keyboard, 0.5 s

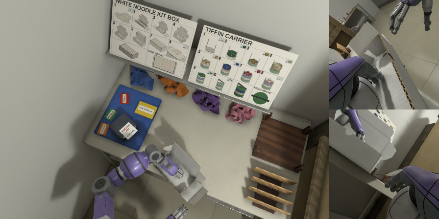R 61 1570 44, 52 70 49, 51 -71 48, 96, tips 15 -13 123, 21 107 124, 4 107 125, -13 108 121. L 34 1518 271, 17 97 16, -74 2 68, 96, tips 15 11 123, 21 -103 125, 4 -104 125, -12 -104 122. Base. Camera 2332, 0 92 39, 100 1 0

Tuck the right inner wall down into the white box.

R> d30 f30 w30 i2 l2 L> x12 thumb 1 -1 1
